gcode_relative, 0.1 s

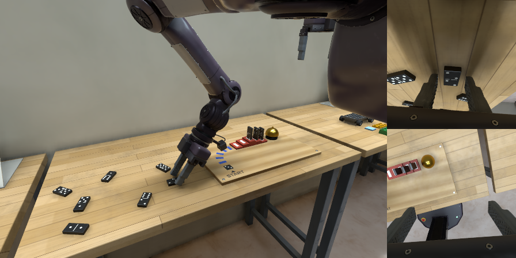R 481 -175 337, 0 0 -100, 0 -100 0, 110. L 364 340 20, -9 57 -82, -99 -15 0, 41. Base. Camera -148 397 379, 91 -19 -38, -22 -98 -2

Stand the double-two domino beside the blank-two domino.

T2 G91 G1 X-0.2 Y0.2 Z-1.2 A-0.2 B-0.2 C0.0 S37.7
